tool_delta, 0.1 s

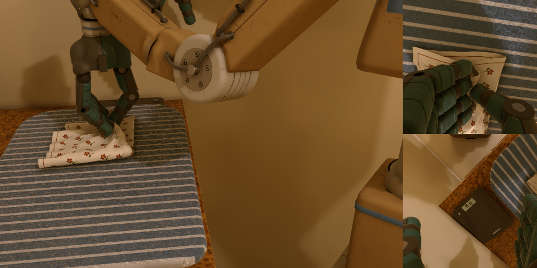R -94 249 1072, 0 100 0, -62 0 -78, 156, tips 0 -96 181, 43 93 184, 14 93 184, -14 93 184, -43 93 184. L -204 391 838, 0 100 0, 97 0 26, 0, tips 0 14 181, 43 -7 184, 14 -7 184, -14 -7 184, -43 -7 184. Camera 515, -1 46 89, 100 1 0

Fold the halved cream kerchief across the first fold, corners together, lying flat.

R500500500500500500500 L499500496501501500500t500474486i500510495m500510495r500510495l500510495
